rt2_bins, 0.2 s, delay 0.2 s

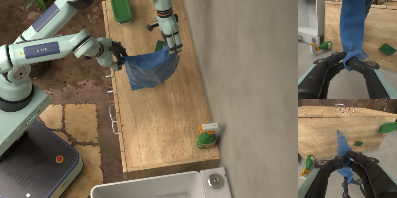R 419 504 1171, 16 52 -84, -67 68 29, 0, tips 0 -8 177, 15 6 179, -15 6 178. L 560 668 1171, 32 -11 -94, -82 47 -33, 0, tips 0 2 174, 15 -10 178, -15 -11 175. Camera 1002 -119 2509, -25 36 -90, 81 59 1

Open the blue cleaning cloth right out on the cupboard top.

0 120 133 127 130 128 130 255 128 128 128 128 128 128 128 128 128 123 133 125 133 124 110 255 128 128 128 128 128 128 128 128 128
